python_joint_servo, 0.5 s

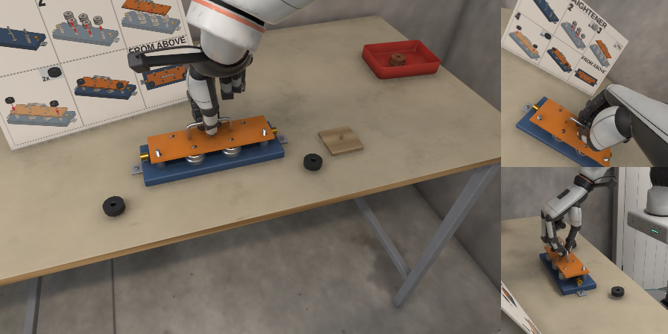R joints -26 21 105 -49 33 55, 656 239 79, -2 0 -100, 100 -10 -2, 0, tips 21 58 175, 34 77 178, 8 76 177, -14 61 79, -31 59 72. Torso joints 465. Camera 139 359 507, 65 -25 -72, -36 -93 0
arm.servo_j([-0.459, 0.364, 1.834, -0.858, 0.574, 0.966])
arm.gripper.move(0.000)
arm.move_thumb(0.021, 0.058, 0.175)
arm.move_index(0.034, 0.077, 0.178)
arm.move_middle(0.008, 0.076, 0.177)
arm.move_ring(-0.014, 0.061, 0.079)
arm.move_little(-0.031, 0.059, 0.072)
torso.move(0.465)

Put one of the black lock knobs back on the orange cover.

arm.servo_j([-0.459, 0.364, 1.835, -0.856, 0.574, 0.964])
arm.gripper.move(0.027)
arm.move_thumb(0.021, 0.043, 0.176)
arm.move_index(0.034, 0.091, 0.178)
arm.move_middle(0.009, 0.090, 0.178)
arm.move_ring(-0.014, 0.058, 0.089)
arm.move_little(-0.030, 0.055, 0.081)
